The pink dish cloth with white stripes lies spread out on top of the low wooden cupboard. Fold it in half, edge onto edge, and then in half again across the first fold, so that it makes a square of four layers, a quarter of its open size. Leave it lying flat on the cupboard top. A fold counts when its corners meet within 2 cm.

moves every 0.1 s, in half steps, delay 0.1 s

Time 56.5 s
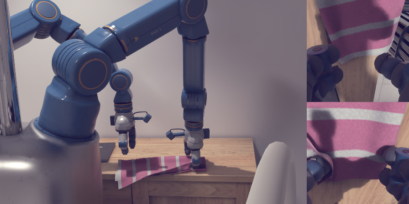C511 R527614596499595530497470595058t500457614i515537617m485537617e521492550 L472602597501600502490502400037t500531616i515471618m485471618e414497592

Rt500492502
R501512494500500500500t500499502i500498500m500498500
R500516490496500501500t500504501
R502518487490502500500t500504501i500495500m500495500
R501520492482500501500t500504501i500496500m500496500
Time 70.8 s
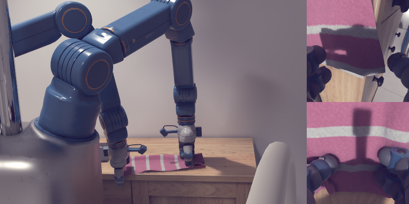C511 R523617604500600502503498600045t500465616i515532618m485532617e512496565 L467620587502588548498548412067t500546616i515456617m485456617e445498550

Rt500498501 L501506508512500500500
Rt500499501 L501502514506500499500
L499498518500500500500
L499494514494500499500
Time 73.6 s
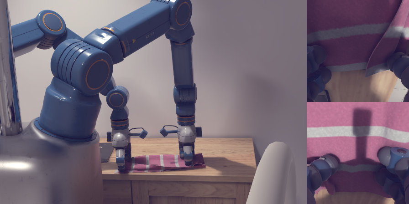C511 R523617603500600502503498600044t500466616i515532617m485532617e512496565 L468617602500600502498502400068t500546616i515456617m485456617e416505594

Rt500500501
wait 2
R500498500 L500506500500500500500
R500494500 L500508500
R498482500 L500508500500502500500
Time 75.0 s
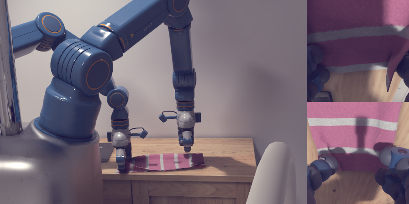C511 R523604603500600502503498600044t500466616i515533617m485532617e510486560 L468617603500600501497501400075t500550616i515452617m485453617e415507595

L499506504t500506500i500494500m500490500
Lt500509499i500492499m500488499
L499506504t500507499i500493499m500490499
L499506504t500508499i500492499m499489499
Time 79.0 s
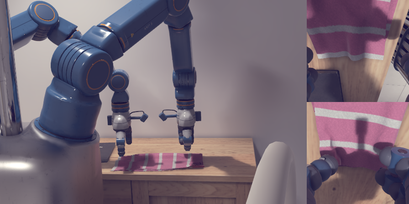C511 R523604603500600502503498600044t500466616i515533617m485532617e510486560 L469603604500600501498501400098t500561616i515441618m485439618e411498594

Lt500500499i500501500m500502500
L500500500t500497501i500503501m500503501
R500498498500498498500t500497500i500503500m500503500 L500500502t500499500i500502500m500501500
R496496491502492498500t500491500i500509500m500509500 L503498508502492498500t500494500i500507500m500506500
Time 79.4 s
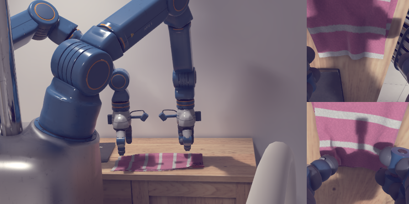C511 R523604603500600502503498600044t500466616i515533617m485533617e510486560 L469603604499600501498501400094t500558616i515443618m485441618e412498594

R493492485504486499500t500491500i500509500m500510500 L508494513504482497500t500490499i500511499m500510499
R489486476506480499500 L514490520506474497500t500490499i500511499m500510499
R488484470506474497500t500496500 L517490525508470497500t500490500i500510500m500511500
R488482468506472497500 L518490529508466497500t500495500i500505500m500505500e518496487
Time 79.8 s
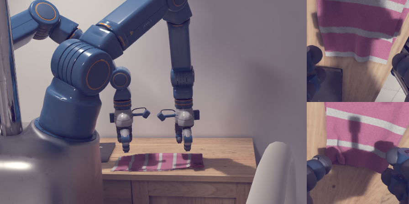C511 R521602599501600505490495599061t500458616i515541618m485541617e510483557 L471601607501600505513504401076t500550616i515452617m485450617e412497593

R486482470508470497500 L518490529507466495500t500495500i500504500m500505500e518496487
R486484470508470497500i500501500 L520488529507466495500t500498500i500502500m500501500
R486484468506472497500 L518488529508466497500t500491499i500507500m500507500
R488482468506472497500 L518490529508466497500t500499500i500501500m500501500
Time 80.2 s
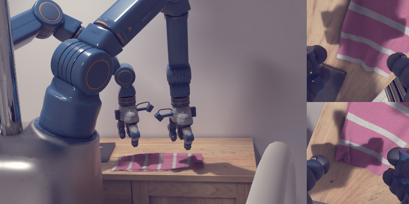C511 R518598593502599511468490594063t500456616i515542617m485542617e509476552 L475599614502599510538509408067t500545616i515457617m485455617e416497591

R488482470506472497500 L517490527507466495500t500493499i500506499m500506499
R489486472506474497500 L515490526507470495500t500503500i500498500m500501500
R489488476506478497500 L514492522506474497500i500498500
R493490483504484497500 L511494516504480497500m500499500
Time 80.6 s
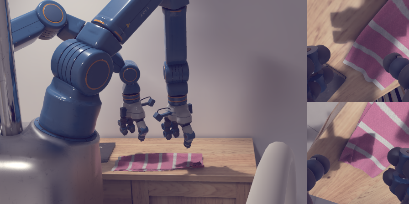C511 R516595586502599516449487585063t500456616i515542617m485542617e508471546 L479597620502599516560511421059t500541616i515460617m485459617e419498589

R496492489502488498500 L506496511504486499500
R497496492502494500500 L503498506t500501500
hold
L500498500
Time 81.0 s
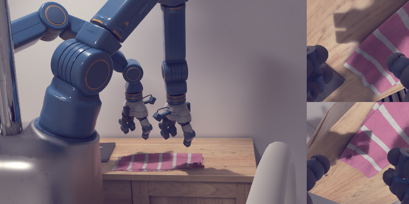C511 R515593584502598518443486581063t500456616i515542617m485542617e507469544 L480597622501598518566513426064t500544616i515458617m485458617e421499588

R500500500
hold
hold
R490500502498492498500 L510500498498492498500
R480500504498482498500 L522500496498484498500
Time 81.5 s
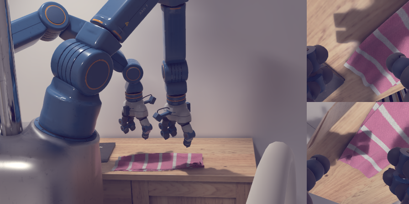C511 R515593584502598518442487581063t500456616i515542617m485542617e507469543 L480596622501598518567512427064t500544616i515458617m485458617e421499588

R471502507498474498500 L531502492496478499500
R467506508498468498500 L537504489496474499500
R465510510497466496500e497508519 L537506491495470497500
R468512512497466496500e496510521 L535508492495470497500
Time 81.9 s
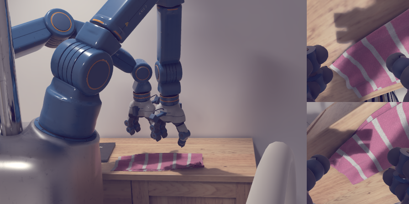C511 R508594586500599516427489567063t500456616i515542617m485542617e506469546 L488597621500599515579509440064t500544616i515458617m485458617e425504586

R472514511495466497500 L531512490494470499500
R474516511495466497500 L528514489494470499500
R478520512497466496500 L524516489495472497500e514544497
R480524512497468496500 L521518492495472497500e508546499
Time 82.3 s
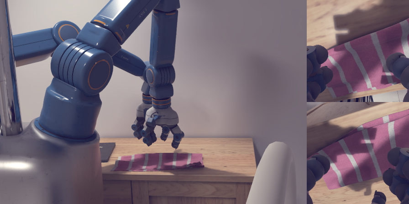C511 R502598589499599513411493546063t500456616i515542617m485542617e505472551 L494600619498599510591506459064t500544616i515458617m485458617e431514583

R484526513495468497500 L517520493495470497500
R488528512496466499500 L515524491496470499500
R492530510498466498500 L512524490496470499500
R492532512497468496500 L508528490496472499500
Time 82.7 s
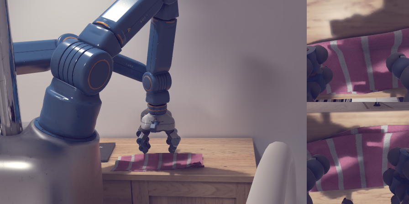C511 R499604591498600509403496522063t500456616i515542617m485542617e506477557 L498605617498600506598503481064t500544616i515458617m485458617e433524582

R494536511497476496500 L505532493495478497500
R498538511498484498500 L501536492498486498500
R501536508500492500500 L501534492
R501530506 L501532492
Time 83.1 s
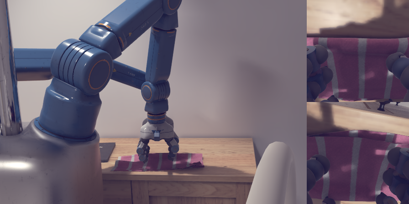C511 R498612594498600507400498505063t500456616i515542617m485542617e506484563 L499612615498600503600502495064t500544616i515458617m485458617e435532579

R498524502 L499526496
R500518500 L498520500
R500510500 L500510500
hold
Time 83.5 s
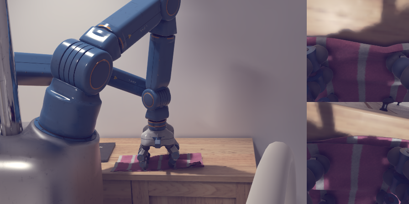C511 R498617595498600507400498505063t500457616i515542617m485542617e505489568 L499617615499600503600502495064t500544616i515458617m485458617e436537578

hold
hold
hold
R500504498500500500500 L498506498500500498500t500501501
R500508500t500499501 L498508498499500496500
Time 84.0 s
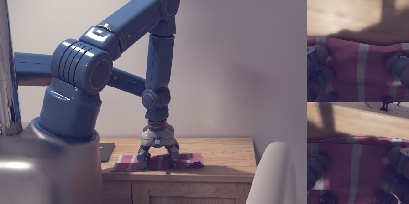C511 R498617594498600507400498505063t500456616i515542617m485542617e504489569 L499617614499600503600501495063t500544615i515458617m485458617e436537578

R500508500 L498508500499500496500
R502508500500500500500i500501500
R502506500 L500508500
Rt500501500i500499500m500499500 Lt500499500i500501501m500501501
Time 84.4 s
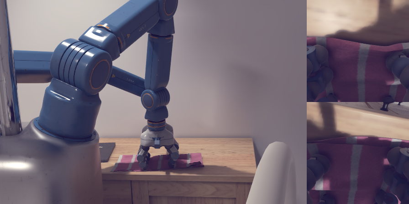C511 R498617594499600508400498505063t500456616i515542617m485542617e503489570 L499617614501600503600499495064t500544616i515458617m485458617e434534580

Rt500504499i500497500m500497500 Lt500496499i500503500m500503500
Rt500510498i500492499m500492499 Lt500489497i500509499m500508499
Rt500516496i500487498m500488498 L500510500t500482495i500514497m500514497
Rt500515496i500487498m500488497 Lt500484496i500514498m500514498
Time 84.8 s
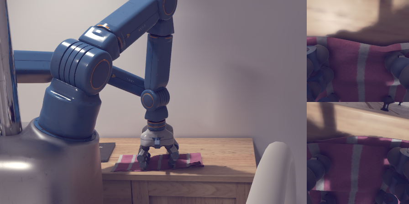C511 R498617594499600508400499505062t500457616i515542617m485541617e503489570 L499617614501600503600499495062t500543616i515459617m485459617e434534580

Rt500515496i500486498m500487497 Lt500486497i500513498m500513498
R502504500t500508499i500492499m500492499 Lt500495500i500507500m500507500
R502504500t500502501i500496500m500496500 L500506498t500499502i500503501m500503501
Rt500498502i500499501m500499501 Lt500502502
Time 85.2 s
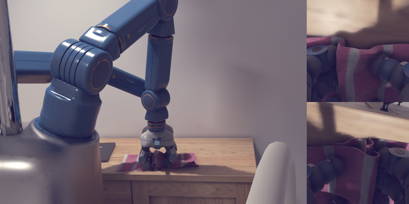C511 R498618595499600507400498505030t500475612i515528615m485527615e503489570 L499618615501600503600499495029t500525612i515473615m485473614e434535580

R502504500t500497503i500501502m500501502 L500508500t500503502i500499502m500499502
Rt500496503i500502502m500502502 Lt500503502
Li500498502
R504508499i500502502 Lt500503502
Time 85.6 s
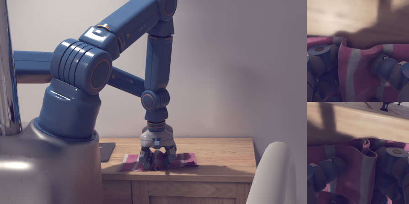C511 R497618594499600508400498505029t500475613i515526615m485527616e503489570 L499618615502600503600499495029t500526613i515474615m485474615e434535580

Rt500495502i500503502m500501500 L500508498t500504501i500497501m500497501
Rt500492502i500506502m500504500 Lt500507502i500494502m500494502
R504506499t500489502i500508502m500506500 Lt500509501i500491501m500492501
Ri500509502m500506500 Lt500509501i500491501m500491501
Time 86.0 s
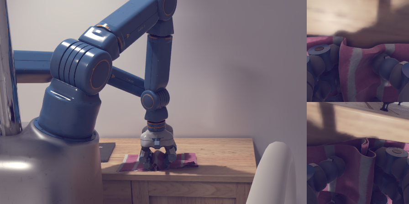C511 R497618594499600508400498505031t500474614i515526615m485529617e502489570 L499618615502600503600498495031t500528614i515474616m485474616e434534580

Rt500489502i501510502 Lt500508501i500490501m500491501
Rt500490502i501510502 Lt500507501i500491501m500491501
Rt500490502i501509502 Lt500506502i500492502m500492502
Rt500494502i500505502m500500501 Lt500503501i500495502m500495502
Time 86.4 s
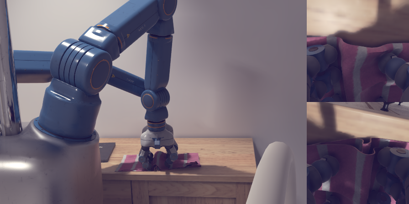C511 R498618594499600508400499505043t500467614i515532616m485534617e503489570 L499617614502600503600498495045t500535615i515467616m485468616e434534580

R502508500t500501501i500500501m500498500 Lt500497500i500501501m500501501
R502508500t500509498i500494499m500493499 Lt500488496i500509498m500508498
R502506500t500516495i500488497m500488496 Lt500480493i500515496m500514496
Rt500518493i500486495m500486495 L500510500t500480492i500516495m500516495
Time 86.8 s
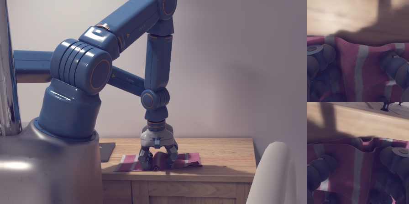C511 R498617594499600508400499505046t500465615i515533617m485534617e503489570 L499617614502600503600498495048t500537616i516466617m485466617e434534580

R502506500t500516493i500485495m500486495 Lt500484493i500514495m500514495
Rt500509497i500491498m500491498 Lt500492498i500508498m500509498
R500502500t500501502i500497501m500497501 L500504498t500500502i500502501m500503501
R500504500t500496504i500501502m500502502 L500504500t500505505i500498503m500498503
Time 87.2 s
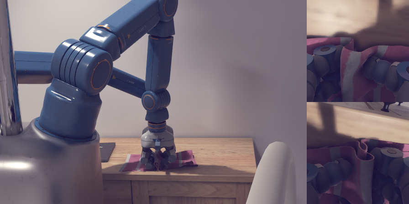C511 R498618594499600507400498505013t500483609i515519612m485519613e503490570 L499619614501600503600499495011t500516608i516482612m485482612e434535580

R500506500t500495505i500503503m500504503 L500504500t500506505i500496504m500496504
Rt500495504i500504504 Lt500506504
Rt500494504i500505504m500503502 L500510500t500506504i500496503m500496503
Rm500503502 Lm500496503
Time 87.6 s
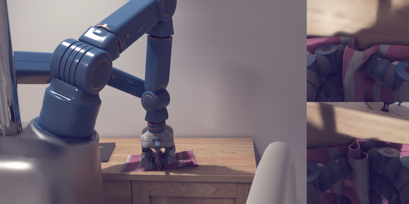C511 R498618594499600508400498505013t500483611i515517613m485521615e502490571 L499618614502600503600498495013t500518612i516482614m485482614e434535580

Rt500494504 Lt500505503i500496502
Ri500506503 L498512498t500505503m500496503
Rt500494503 L498512498
Rt500494503 Lt500505503
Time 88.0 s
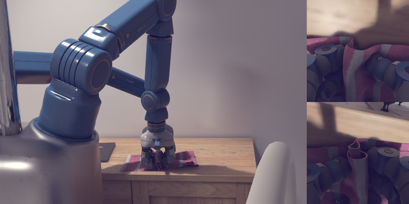C511 R498618594499600508400499505015t500482612i515517614m485522616e502489571 L499618615502600503600498495015t500519613i515481615m485482615e434535580

Ri500505503 Li500496502m500495502
hold
Li500497502
Rt500498502i500502502m500498500 L498512498t500502501i500500501m500498501
R502508502t500503499i500497500m500494498 Lt500497499i500503500m500502500
R502506502t500508496i500493498m500489495 Lt500493497i500506498m500506498
Rt500509495i500493497 L498510498i500506498
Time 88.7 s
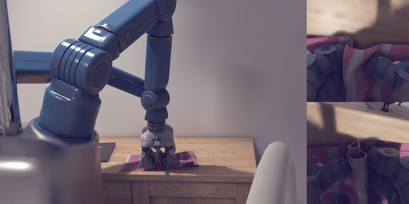C511 R498618594499600508400499505015t500482612i515517614m485521616e502489570 L499618615502600503600498495015t500519613i515481615m485482615e434535580

Rt500512493i500490495m500488494 Lt500488493i500510495m500510495
Rt500508495i500493497m500492496 Li500509496m500509496
R502504500t500505498m500495498 L500508500t500493496m500506497
Rt500502500i500497500m500498500 Lt500498500i500503500m500502500
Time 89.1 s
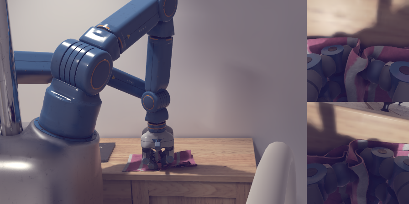C511 R498619595499600507400498505000t500491608i515510611m485510611e503490571 L499619614502600503600498495000t500510609i515489612m485490611e434535580

R500504500t500501501i500499501m500500501 L500506500t500499501i500501501m500500501
Rt500500502i500500501 Lt500501502i500500501m500499502
R502506500t500498502i500502502m500501501 Lt500502502i500499501m500498502
Rt500497503i500503503m500502502 Lt500503503i500498502m500498502
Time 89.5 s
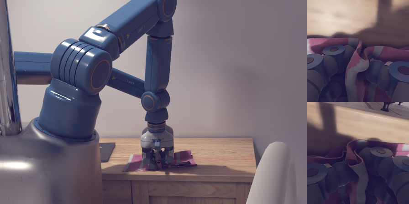C511 R498619595499600508400498505000t500490609i515510612m485511612e502490571 L499619614502600503600498495000t500510610i515490612m485490612e435536579

Rt500501500i500499501m500498500 L498510500t500499500i500502500m500501500
Rt500503499i500498500m500496498 Lt500497499i500503499m500503499
Rt500508495i500493497m500491495 Lt500491494i500508495m500508496
Rt500509493i500493496m500491494 Li500508495
Rt500509494m500492495 Lt500491494i500509495
Ri500492496 Lm500508495
hold
Lt500491493
R502500502
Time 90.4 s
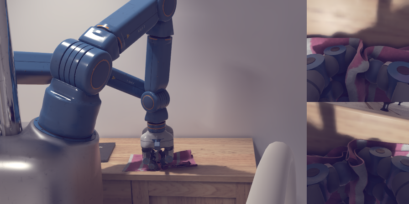C511 R497619595499600508400498505000t500491610i515509612m485509613e502490571 L499619614502600503600498495000t500510610i515491613m485491612e434536580

R502502500500500498500t500507496i500495498m500495497e489500508
R502506500499500494500t500499501i500501501m500501501e475500519
R502506498499500492500t500489505i500510504m500510504e479500516
R502504498t500490505i500510505m500509504
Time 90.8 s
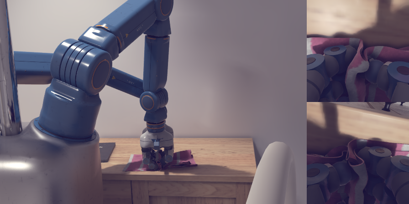C511 R497619595501600507400500505000t500491611i515509613m485509613e500489572 L499619614502600503600498495000t500510610i515491613m485491612e434536580

Rt500483506i500517506m501515504
R504504499t500486505i500514506m501511503
R502504500t500481504i500521505m501516502
R502506502t500482503i501521504m501514502
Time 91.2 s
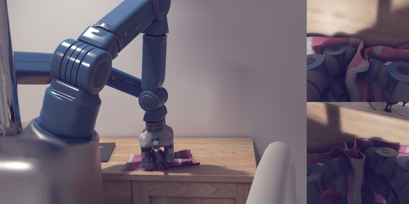C511 R498618594503600507400503505016t500480615i515516615m485521617e498488573 L499619614502600503600498495000t500510610i515491613m485492612e434536580

Rt500483502i501521503m500513501
Rt500487501i501519503
R502508500t500489501i501518503m500508500
Rt500499500i501507502m501501500
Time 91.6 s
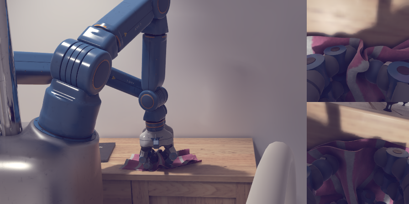C511 R498617594503600507400503505042t500465616i514528616m484531618e498488573 L499619614502600503600498495000t500510610i515491613m485491612e434536580

Rt500513496i501495499m500491497
Rt500523491i502487496m500482494
Rt500526488i502483494m500479492
Rt500517491m500485494
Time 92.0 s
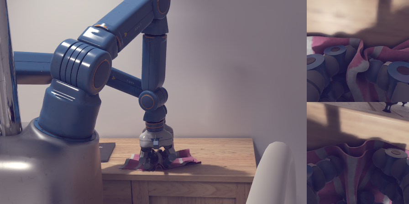C511 R497618594503600507400502505024t500477612i514523614m485523615e498488573 L499619614502600503600498495000t500510610i515491613m485492612e434536580

Rt500507497i501492498m500492497 Lt500491494
Rt500499503i500498501m500499501
Rt500494507i500503504m500504504
Rt500493506i500505504m500506504
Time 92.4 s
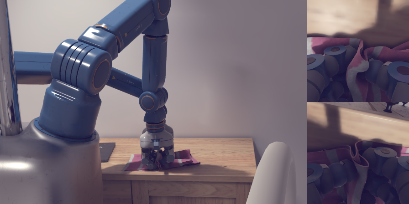C511 R498618594503600507400502505003t500487607i515513611m485513611e498489573 L499619615502600503600498495000t500510610i515491613m485492612e434536580

Rt500494505i500505504m500505504
Rt500495503
Ri500505503m500503502
hold
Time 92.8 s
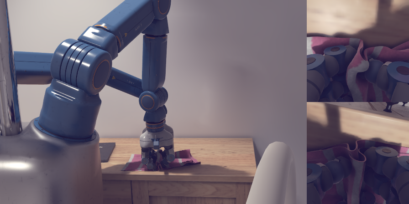C511 R498618594503600507400502505013t500481613i515515614m485519616e498489573 L499619615502600503600498495000t500510610i515491613m485492612e434536580

Rt500497502i500505503
Rt500496502m500502501
Ri500505503 L498508500t500494496i501506497m500504498
R500506502 L498508500498500500500t500502502i501498501m500497502
L498506500t500512505i501489504m500488504
Lt500514506i500487505m500487505
L498508498500500500500t500515506i500486505m500485505
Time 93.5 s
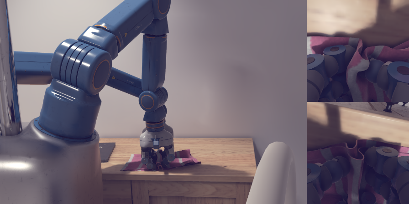C511 R498618594503600507400503505016t500480614i515516615m485520616e498488573 L499618615502600503600498495000t500511611i515489613m485490613e434536580

Lt500514505i500487504m500487504
R502504502 L498510498t500513504i500488504m500488504
Lt500513503i500488503m500488503
R500506502 L497512496t500512503i500488503m500488503
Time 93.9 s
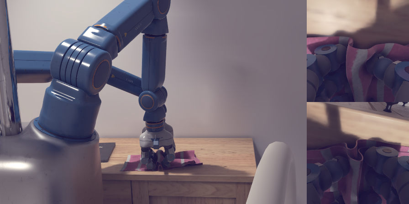C511 R498618594503600507400503505016t500479614i515516615m485520617e498488573 L499617615503600503600497495020t500522615i515480616m485480616e434534580

L497510496t500511502i500488502m500487502
Lt500510501i500488501m500487502
L498510498t500508500i500489501m500488501
Rt500496502i500506503m500502501 Lt500508500i500489501m500488501
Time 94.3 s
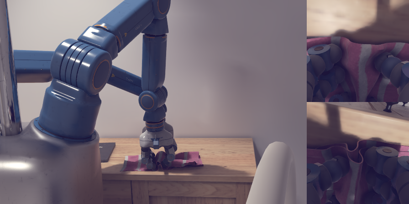C511 R498618594503600507400503505017t500479614i515516615m485521617e498488573 L499617615503600503600497495038t500532617i515472618m485472617e434534580

R502506502500500502500 Lt500507499i500489500m500488500
Rt500491502i500512503m500508501 L496510499
R502506502t500494501i500508502m500504500 Lt500504499m500491500
Rt500489501i501514502m500508500 L498508500t500498499i500500501m500499500
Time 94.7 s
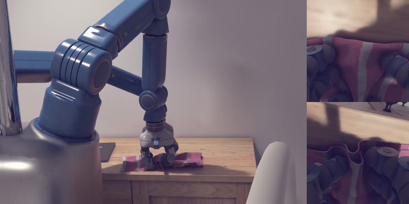C511 R498618594502600507400502505019t500478615i515518615m485522617e498488573 L499617614502600503600498495053t500540616i515464617m485465617e434534580

R502504502498500502500t500492501i501511503m500504500 Lt500490498i500507499m500507499
Rt500488501i501517503m500509500 Lt500484496i500512498m500512498
R502504500500502502500t500491501m500505500 Lt500483495i500514497m500514497
Rt500487500i500520501m500507500 L500508498t500491497i500508498m500508498
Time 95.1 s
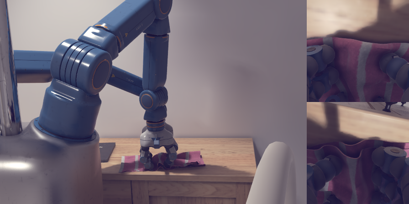C511 R498617594502600507400501505034t500470615i515525616m485529617e499488572 L499617615502600503600498495044t500534615i515467616m485467616e434534580

R500504500500500502500t500491500i500517501m500502500 L500508500t500501501i500499501m500499501
R500504502t500487499i500522500m500507500 Lt500515504i500487503m500487503
Rt500490500m500504500 Lt500511504i500491503m500492503
Rt500487499i501522499m500509500 Lt500514503i500486503m501487503
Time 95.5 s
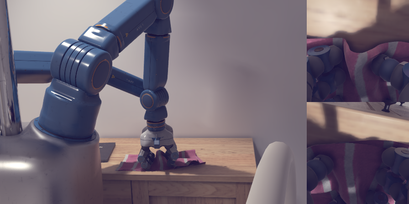C511 R498617594501600507400500505054t500459615i515537616m485534617e500488571 L499618615502600503600498495032t500528613i515473615m484473615e434535580

Rt500489499i501519499m500508500 Lt500517501i500481502m501482502
Rt500497500i501516499 Lt500518500i500479501m501479501
R500504502500500500500i501510500m500501500 Lt500516499i500480500m501480500
Rt500509501i501493502m500494499 Li500484499m501483500
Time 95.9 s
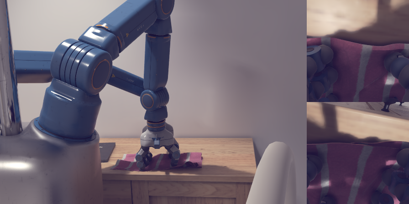C511 R498617594500600507400500506076t500448615i515552616m485541617e501488571 L499617615502600503600498495056t500542616i515463617m484464617e434534580

Rt500516499i501481501m500486498 Lt500507499i500491500m501491500
R500504502t500524496i501474499m500481495 Lt500493500i500505500m500506500
Rt500522496i500475498m500483496 L498510498t500482499i500516499m499516499
Rt500514497 Lt500473496i500523497m499523497
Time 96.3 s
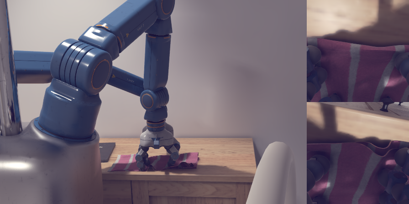C511 R497617594499600507400499506057t500460615i515547616m485533616e501488571 L499617615501600503600499495080t500554615i515451617m486451617e434535580

Rt500505499i500489499m500493500 Lt500476495i500522496m499522496
Rt500498502i500498501m500501502 L502508500t500484496i500516497m500516497
R504500501t500488504i500508503m500513504 Lt500493499i500509499m500509499
Rt500481504i500516503m500522504 Lt500501502i500503502m500503502
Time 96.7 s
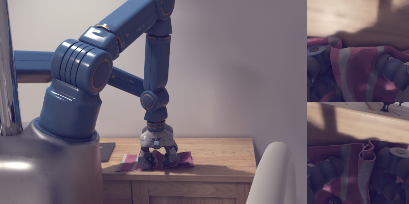C511 R497618594500600507400499506031t500473612i515529615m485522614e501489571 L499618614502600503600498495034t500528612i515472614m485472614e434534580

R502500502t500481502i500517502m500522502 L500504500t500504503m500500503
Rt500482501i500517502 L500506500i500499502
Rt500486499i500515500 Lt500504502i500499502
Rt500490499i500513500 Lm500498502
